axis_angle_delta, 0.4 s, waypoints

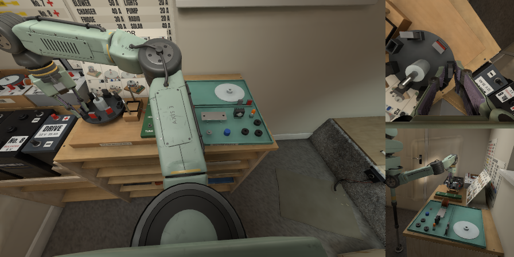R 631 400 109, 0 0 -100, -71 70 0, 21. Base. Head -3 52. Camera 231 -4 467, 62 -4 -78, -6 -100 0

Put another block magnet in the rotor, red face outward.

position: 0.0 0.0 1.6; rotation: -0.27 -0.91 0.32 0.2
base: 0.0 0.1 0.0
head: 0.2 -0.1
